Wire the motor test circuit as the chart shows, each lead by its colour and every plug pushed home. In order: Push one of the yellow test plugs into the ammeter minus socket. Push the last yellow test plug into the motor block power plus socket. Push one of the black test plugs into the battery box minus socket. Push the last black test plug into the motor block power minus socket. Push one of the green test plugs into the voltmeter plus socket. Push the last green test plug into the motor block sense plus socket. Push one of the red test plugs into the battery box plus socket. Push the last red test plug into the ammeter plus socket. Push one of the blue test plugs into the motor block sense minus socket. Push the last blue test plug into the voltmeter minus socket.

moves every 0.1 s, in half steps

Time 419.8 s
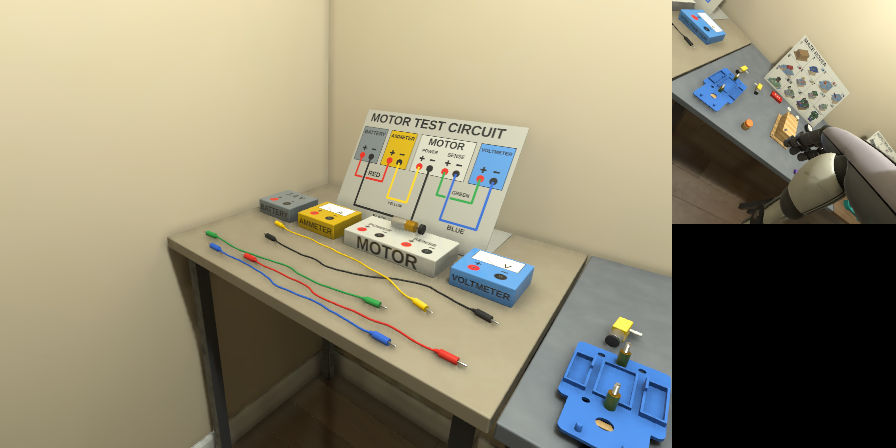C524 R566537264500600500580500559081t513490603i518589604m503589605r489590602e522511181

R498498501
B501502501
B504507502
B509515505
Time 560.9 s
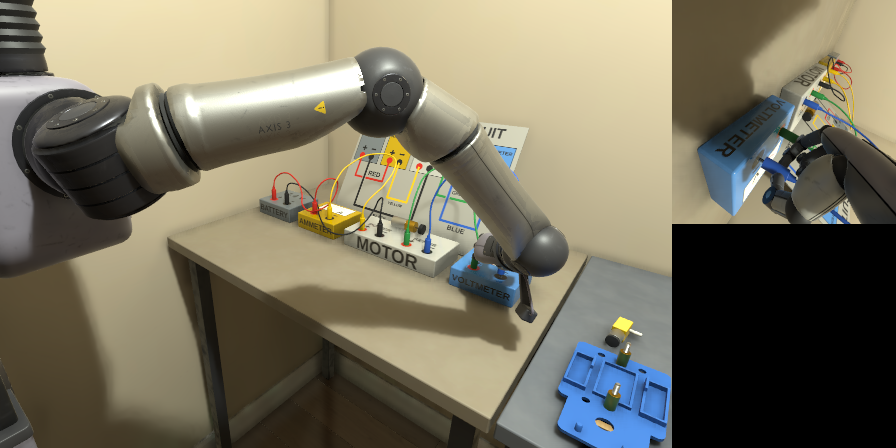C524 R575585406563552558430506571002t515529590i516547591m506538553r492536547e510510359

hold
hold
R498500498t502514492i503486491
R500508498t503517491i504483489
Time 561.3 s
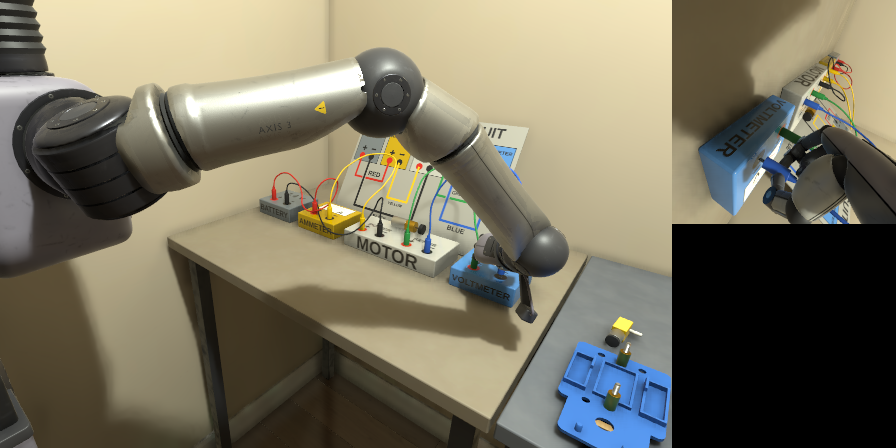C524 R575585406563552557430506571001t515529590i516547591m506538553r492536547e510510359

R499514496t503517490i504483488
R501522496
R501526496
R499524496
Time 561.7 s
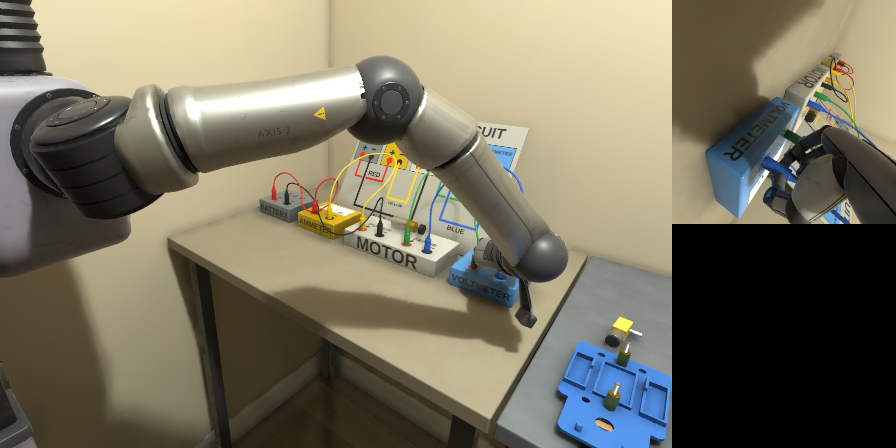C524 R575587406563552558430506571001t515529589i515547591m506538553r492536547e510512359

R500520498
R500520498
R500520498
R500520498
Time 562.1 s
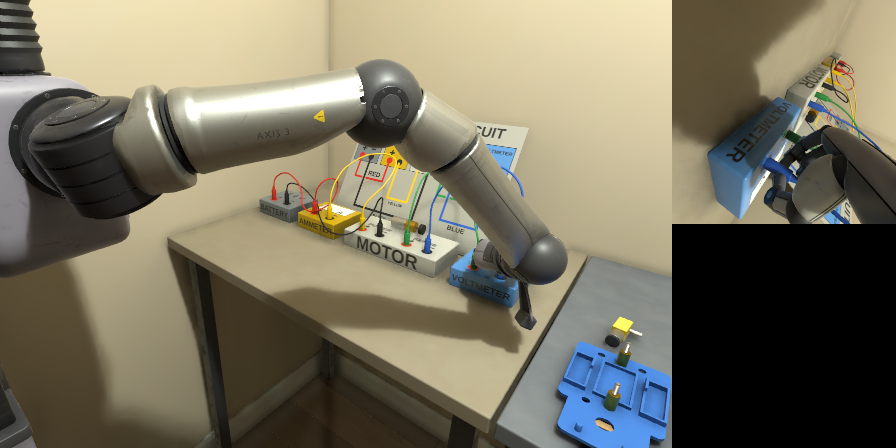C524 R575588406563551558430506571001t514529589i515547591m506538553r492536547e510513359

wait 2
R500510498
R500502498t502513494i503486492
R500498498t501505498i501495498
R500498498t500499500i500501500
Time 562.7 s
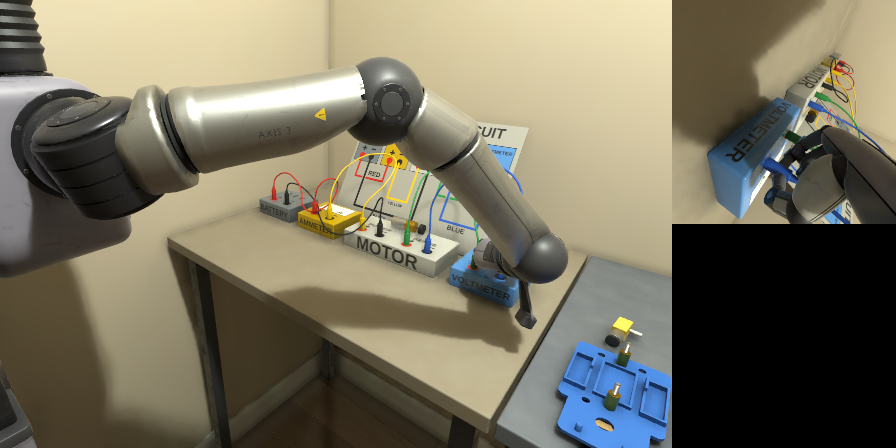C524 R575588406563552558430506571002t514529589i515548591m506538553r492536547e510512359

R500496500t500498500i500502500
R498494498t500497500i500502500
R486488490t500496500i500503500
R472480481t500492501i499508500m500499504r500499504
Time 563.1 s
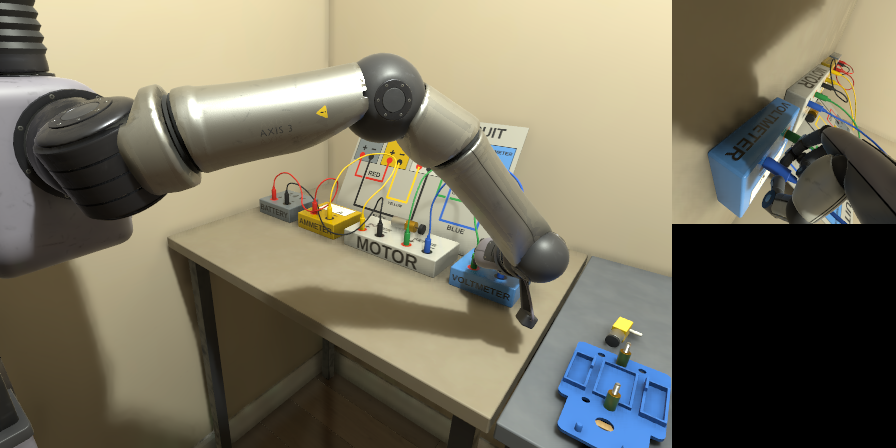C524 R574587405563552557430506571006t514526589i515551592m506538553r492536547e510511359

R460466466500502500500t500496501m500498506r500497505
R450450460500504500500m499499507r500498506
R444434461499516504500m499500505r500499505
R441424466498528511500m500500504r500500504
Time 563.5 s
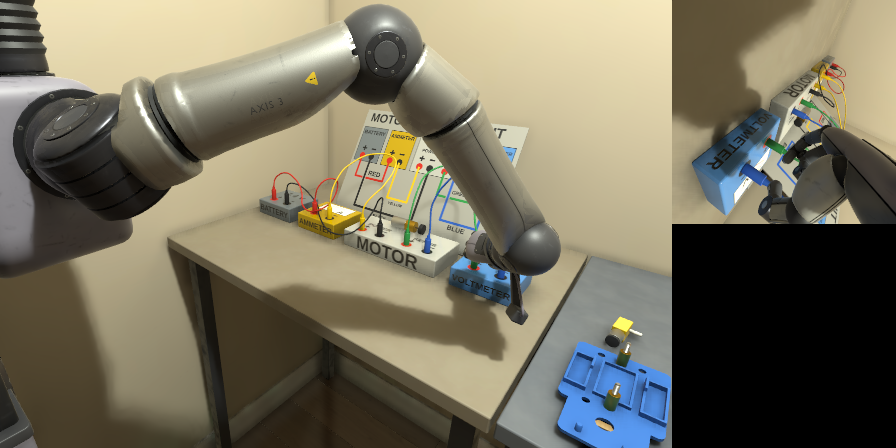C524 R568580399565553555432506573013t514521590i514558592m505537560r492534553e507499355

R434422473497538515500
R427428478497542517500t500495500i499504500
R422434481497542515500t499487501i498512500m500500501
R422440483497540515500t499487505i498515505
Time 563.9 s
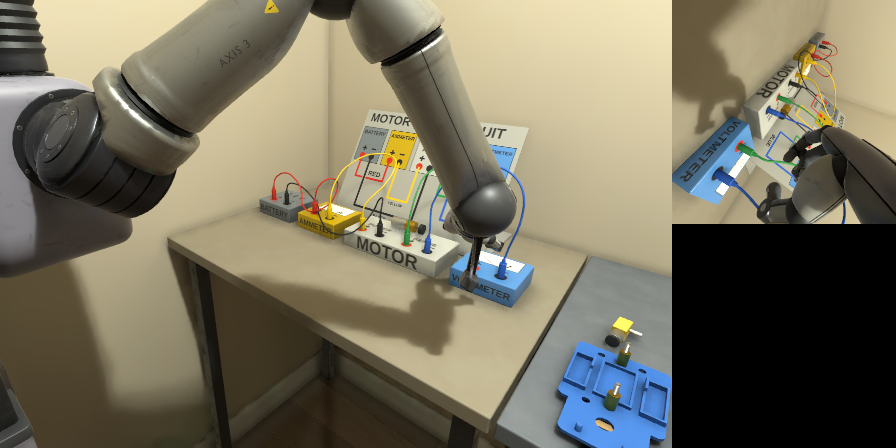C524 R558569395570558541448503585017t514519590i514560592m506536562r492534555e496480353

R428448484498534513500t499488504i499511504
R437458487500526510500
R457472489499516506500t500497501e454466506
Rt500499501
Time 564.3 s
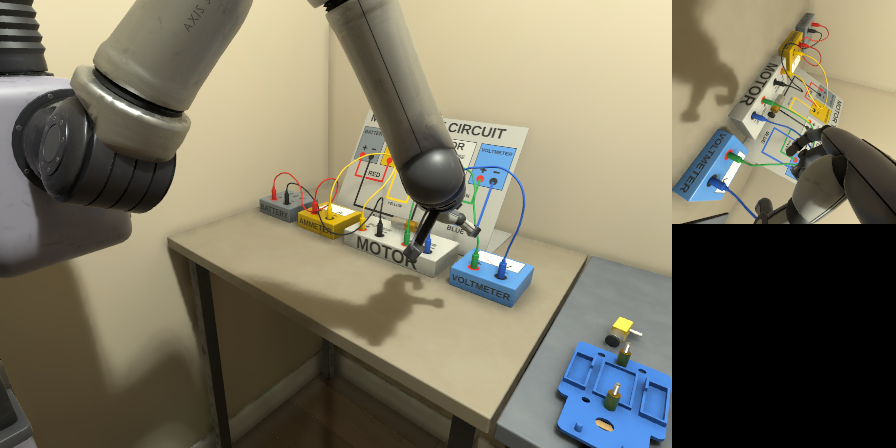C524 R547561391573563527465501594037t513506594i512573596m505536562r492534555e484469352

hold
hold
hold
hold
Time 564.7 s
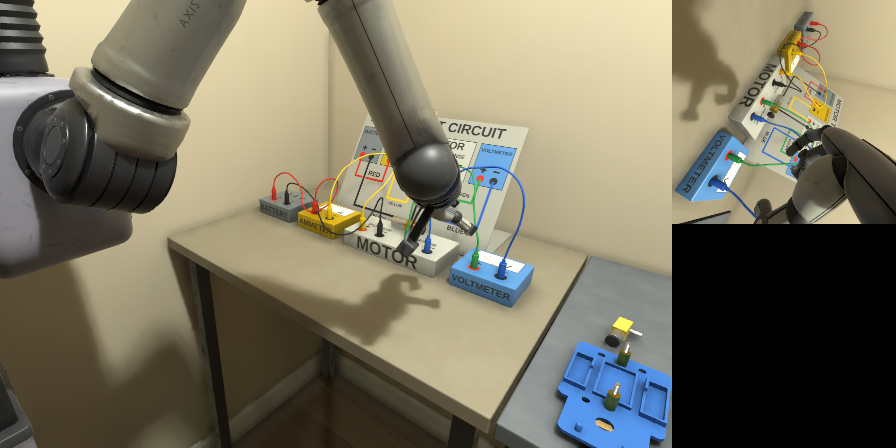C524 R545560391572564525467501594037t513505595i512573596m505536562r492534555e483468353

hold
hold
hold
hold
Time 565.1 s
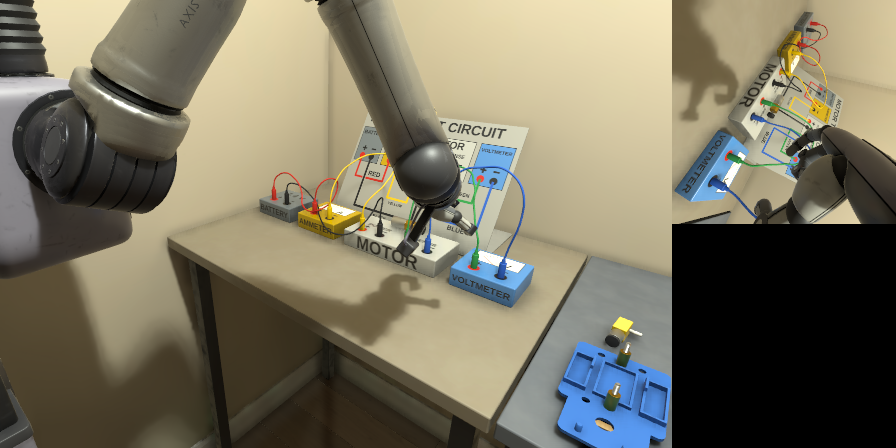C524 R545560391572564525467501594037t513505595i512573596m505536562r492534555e483468353

hold
hold
hold
hold
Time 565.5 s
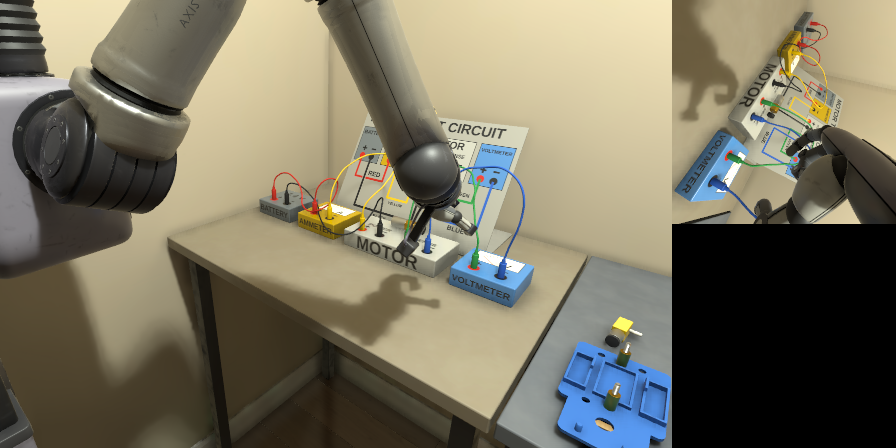C524 R545560391572564525467501594037t513505595i512573596m505536562r492534555e483468353

done
